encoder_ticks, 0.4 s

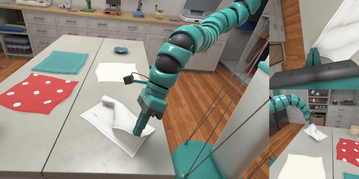R joints -16 24 -21 7 -15 -26 50, 648 370 955, 31 32 -89, 12 -95 -30, 2. Torso joints 717. Camera 701 700 1317, -8 -84 -54, -99 3 10
1870,2326,1810,2124,1876,1756,2612,2,717

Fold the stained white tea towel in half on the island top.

1797,2341,1860,2078,1918,1816,2649,0,717
